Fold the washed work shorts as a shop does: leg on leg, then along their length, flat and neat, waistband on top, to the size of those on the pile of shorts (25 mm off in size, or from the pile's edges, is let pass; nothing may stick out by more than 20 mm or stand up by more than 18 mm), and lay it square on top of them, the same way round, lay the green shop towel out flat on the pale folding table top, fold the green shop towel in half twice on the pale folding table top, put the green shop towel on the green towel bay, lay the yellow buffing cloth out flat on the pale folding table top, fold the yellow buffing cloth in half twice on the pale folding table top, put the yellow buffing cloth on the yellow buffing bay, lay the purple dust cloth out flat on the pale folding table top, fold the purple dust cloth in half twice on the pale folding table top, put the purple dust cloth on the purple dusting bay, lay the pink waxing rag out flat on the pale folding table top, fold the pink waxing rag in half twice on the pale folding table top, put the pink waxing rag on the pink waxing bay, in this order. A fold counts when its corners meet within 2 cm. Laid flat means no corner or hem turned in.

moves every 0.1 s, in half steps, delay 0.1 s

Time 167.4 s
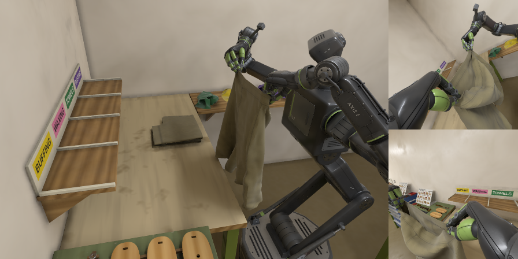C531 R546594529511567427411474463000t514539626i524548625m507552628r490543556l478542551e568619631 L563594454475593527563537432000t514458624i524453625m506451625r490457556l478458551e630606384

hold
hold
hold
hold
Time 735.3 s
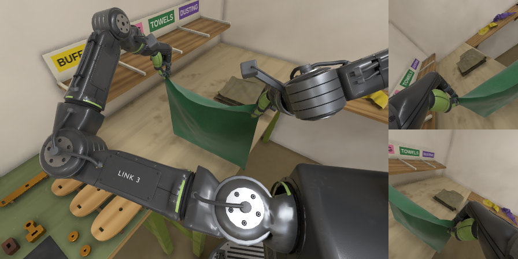C547 R540588343477594524540486591000t515539626i517551625m506545563r490543556l478542551e615529320 L477587388512599508442514420000t514462625i517451625m506455563r490457556l478458551e443579302

hold
hold
hold
hold
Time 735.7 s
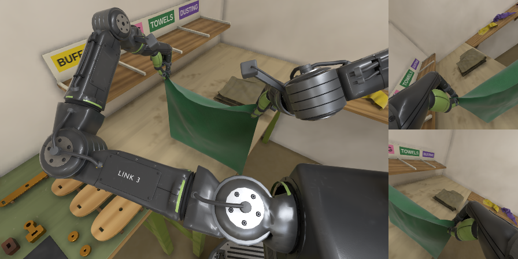C547 R540588343477594524540486591000t515539626i517551625m506545563r490543556l478542551e615529320 L477587388512599508442514420000t514462625i517451625m506455563r490457556l478458551e443579302

hold
hold
hold
hold
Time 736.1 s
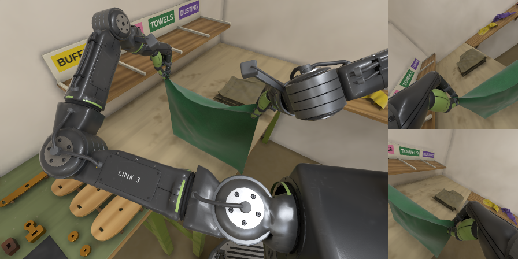C547 R540588343477594524540486591000t515539626i517551625m506545563r490543556l478542551e615529320 L477587388512599508442514420000t514462625i517451625m506455563r490457556l478458551e443579302

hold
hold
hold
hold
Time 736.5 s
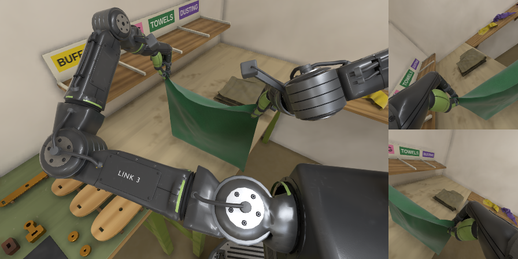C547 R540588343477594524540486591000t515539626i517551625m506545563r490543556l478542551e615529320 L477587388512599508442514420000t514462625i517451625m506455563r490457556l478458551e443579302

hold
hold
hold
hold
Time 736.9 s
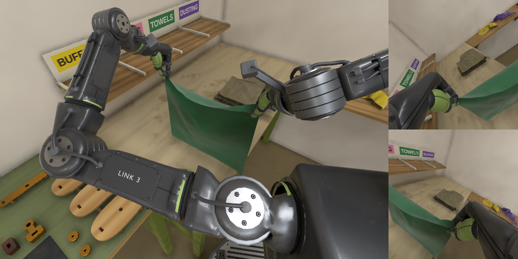C547 R540588343477594524540486591000t515539626i517551625m506545563r490543556l478542551e615529320 L477587388512599508442514420000t514462625i517451625m506455563r490457556l478458551e443579302

hold
hold
hold
hold
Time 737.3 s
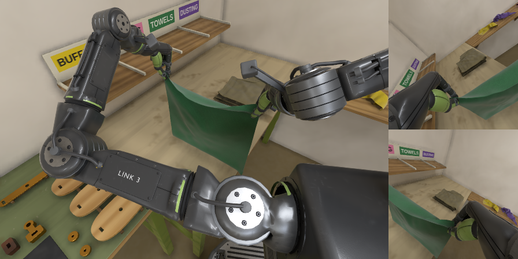C547 R540588343477594524540486591000t515539626i517551625m506545563r490543556l478542551e615529320 L477587388512599508442514420000t514462625i517451625m506455563r490457556l478458551e443579302

hold
hold
hold
R504496499 L504496500
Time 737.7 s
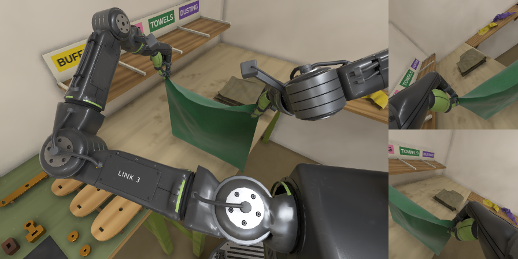C547 R540588343477594524540486591000t515539626i517551625m506545563r490543556l478542551e615529320 L477587388512599508442514420000t514462625i517451625m506455563r490457556l478458551e443579302

R512496508 L513496510
R523498519498500501500 L521496522
R536498531496500500500 L534496532499500503500
R545498538e542504509 L543494539497500503500
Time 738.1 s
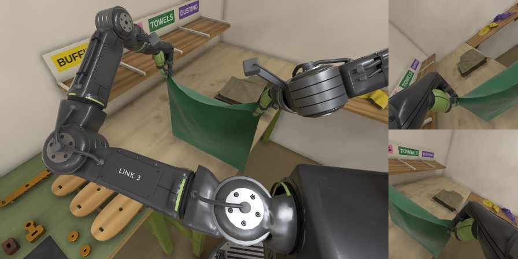C547 R542587345477594524540486591000t515539626i517551625m506545563r490543556l478542551e617530321 L479587390512599508442514420000t514462625i517451625m506455563r490457556l478458551e444578305

R548496545496500500500 L548494545
R547496548495502498500 L547494548497500503500
R542494546495502498500 L542496546
R538496541497500497500 L537498539497498503500
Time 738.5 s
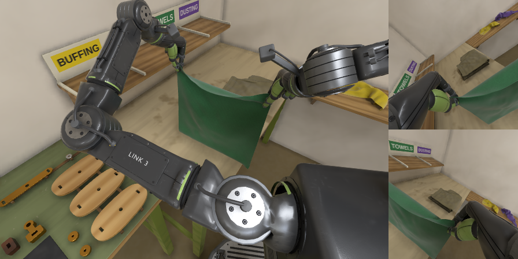C547 R552587355478595520540490591000t515539626i517551625m506545563r490543556l478542551e628531323 L488587400510599505442510419000t514462625i517451625m506455563r490457556l478458551e449575316

R535498540497500499500 L534500538
R533498539498500501500 L534500538498500501500
R533502539498500501500 L534502538e530486538
R533504539498500501500e526510505 L534502538499500503500
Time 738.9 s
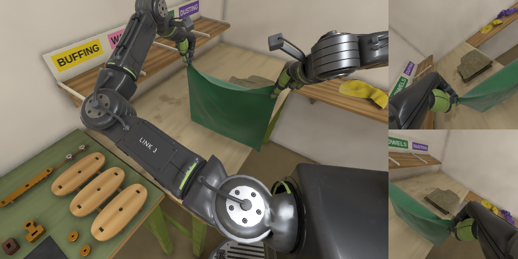C547 R559587364479596518540492591000t515539625i517551625m506545563r490543556l478542551e635535325 L495587410509600503442508419000t514462625i517451625m506455563r490457556l478458551e456573325

R529502536 L529498536
R524502529499502503500 L525498531
R516504519 L517502521499500503500
R508506510498500501500 L511506511
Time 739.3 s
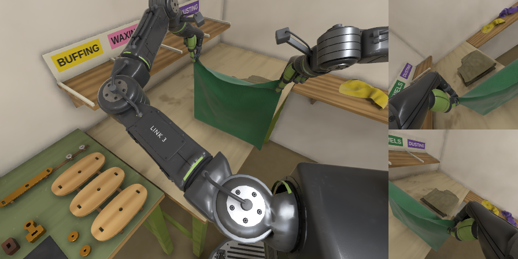C547 R565588372478596516540494591000t515539625i517551625m506545563r490543556l478542551e641537326 L501588418508600502442506419000t514462625i517451625m506455563r490457556l478458551e462570332

R503510501 L504510500
R500516496 L500516496
R499522492 L497520493
R500526489 L497526493
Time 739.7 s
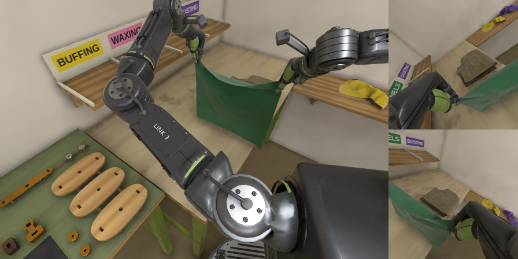C547 R565591374478596515540495591000t515539625i517551625m506545563r490543556l478542551e641539327 L502591419507600501442505419000t514462625i517451625m506455563r490457556l478458551e463571333

R497528488 L496528491
R494530490 L494530490
R490530487 L492530484
R488530481 L489532478
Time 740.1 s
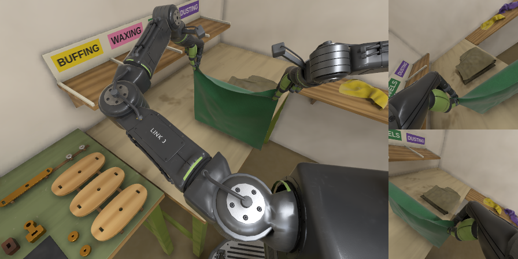C547 R564597372478596515540495591000t515539625i517551625m506545563r490543556l478542551e640541329 L501597418507600502442505419000t514462625i517451625m506455563r490457556l478458551e460574331

R486530471e478502504 L485532474
R482532466 L483532468
R477530464 L480530465
R475532465 L478530466
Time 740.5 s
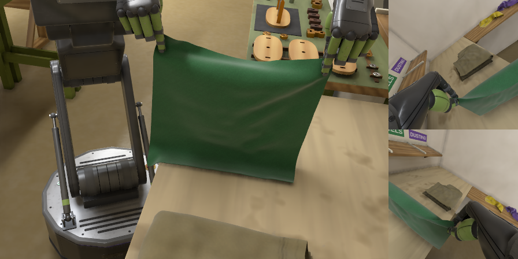C539 R489581415527596495503494400000t515539625i517551625m506545563r490543556l478542551e405519416 L566582401494600495518505598000t514462625i517451625m506455563r490457556l478458551e566555499

R505532540 L503532540
R501532538e532522500 L503532538
R501528538e533536492 L503530538
R504526536e533544490 L503528538
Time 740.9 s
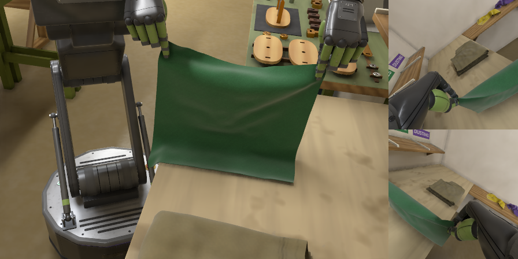C539 R490589424526596495503494400000t515539625i517551625m506545563r490543556l478542551e412522417 L567589410494600495518506598000t514462625i517451625m506455563r490457556l478458551e568558508

R505528538e535546492 L503526538
R505530540e538550495 L505528538
R505528540e538552497 L507526539
R503528538e536552498 L507526539502500502500
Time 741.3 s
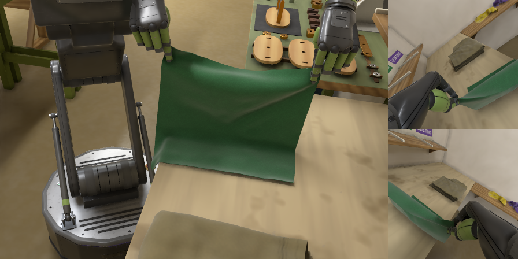C539 R492595432526596496503495400000t515539625i517551625m506545563r490543556l478542551e419532415 L569596418494600495518505598000t514462625i517451625m506455563r490457556l478458551e568560517

R503528538502500500500e534552502 L505526540
R503526540504500500500 L501524540504500500500
R503526542504500500500 L501524542504500498500
R503524540504500500500 L501522542504500498500
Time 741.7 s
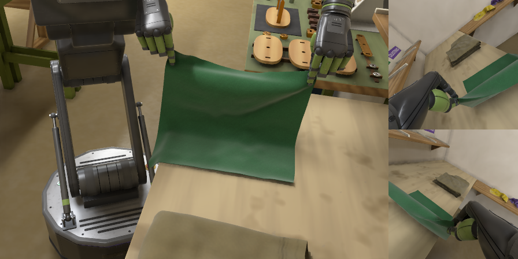C539 R493602440526596497503496400000t515539625i517551625m506545563r490543556l478542551e426542416 L570602426493600497517504598000t514462625i517451625m506455563r490457556l478458551e567561524

R503522538504500500500 L503522540504500498500
R504520534504500500500 L504520536504500498500
R502516528e521522511 L502514530
R501510520502500498500 L501510522502500500500
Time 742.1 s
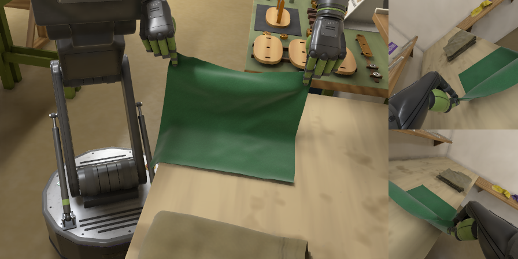C539 R495607449526597500503499400000t515539625i517551625m506545563r490543556l478542551e432545419 L571607435495600500517501598000t514462625i517451625m506455563r490457556l478458551e566561532

R499502512 L501504512
L498498504
R498498502
hold
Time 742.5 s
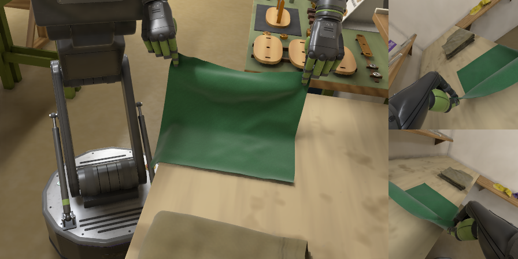C539 R495608452527596500503500400000t515539625i517551625m506545563r490543556l478542551e434548420 L572609438495600501517500598000t514462625i517451625m506455563r490457556l478458551e565562534

hold
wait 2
R496500500
hold
hold
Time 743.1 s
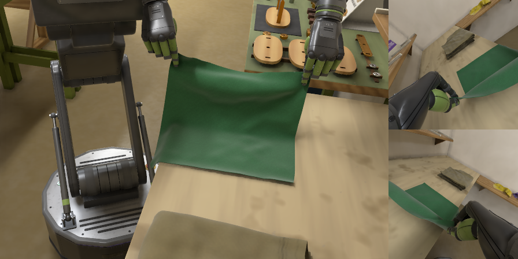C539 R495609451527596500503500400000t515539625i517551625m506545563r490543556l478542551e434548420 L572609438495600501517500598000t514462625i517451625m506455563r490457556l478458551e565562534

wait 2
R497498492502500502500 L497496492502500498500
R495500480504500504500 L493496481504500498500
R492500467508502507500 L490498469506500498500
R491502461508502507500 L488502463508502499500
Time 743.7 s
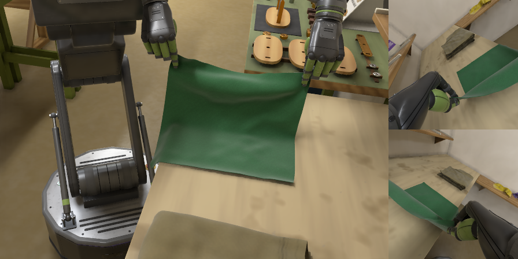C539 R495609449525597502503501400000t515539625i517551625m506545563r490543556l478542551e432548418 L572609436495600502517499598000t514462625i517451625m506455563r490457556l478458551e566562531

R491504455510502507500 L487504459508502499500
R491506453509504509500 L489504457508500497500e506496444
R489508453510502507500 L487508455510500497500
R487512455510502505500e467520478 L485512455510500497500
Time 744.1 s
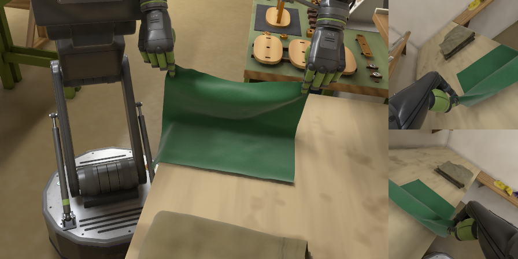C539 R493610440519598508500508400000t515539625i517551625m506545563r490543556l478542551e426549413 L570610427496600509518492598000t514462625i517451625m506455563r490457556l478458551e568562520

R487518457510502503500e465538478 L485518457510500497500e500500440
R489520457510500501500e463548477 L485518455510500499500
R489522457510500501500 L485518455508500499500
R487526459510500501500 L485524459508500497500
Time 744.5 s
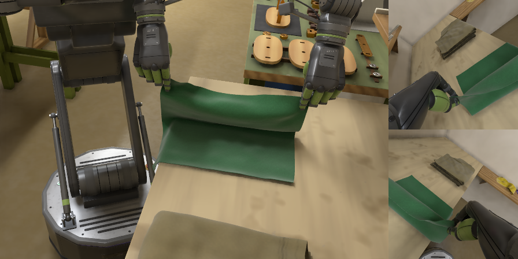C539 R491614431517597515500516401000t515539625i517551625m506545563r490543556l478542551e418556408 L567614417498599517518484597000t514462625i517451625m506455563r490457556l478458551e568562507

R486528463510500499500 L489526461510500497500
R488526465510500499500 L488528463510500497500
R488526465510500499500 L490528465510500497500
R488528465510500499500 L490528469508500499500
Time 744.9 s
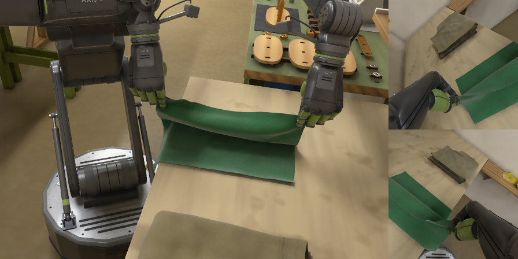C539 R489621421517596524500525403000t515539625i517551625m506545563r490543556l478542551e409563404 L565621408500597525518475595000t514462625i517451625m506455563r490457556l478458551e565563491

R488530465510500501500 L488528471508500499500
R490530469508500501500 L488528471510500497500
R490530473510500499500 L490530471510500497500
R492528475510500499500 L492530473508500497500
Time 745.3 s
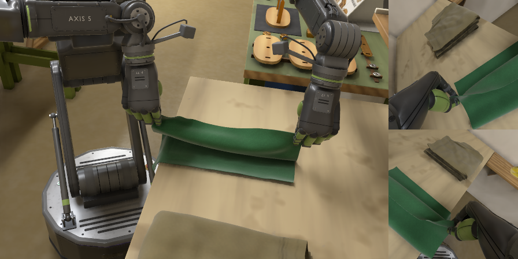C539 R487627415517594530500531405000t515539625i517551625m506545563r490543556l478542551e405567403 L563627402500595531517469593000t514462625i517451625m506455563r490457556l478458551e562565483

R493528481510500499500 L493528480508500497500
R497526486508500501500 L495524486508500499500
R499524490506502500500 L497522492508500499500
R500520494504500500500 L499520492506500498500
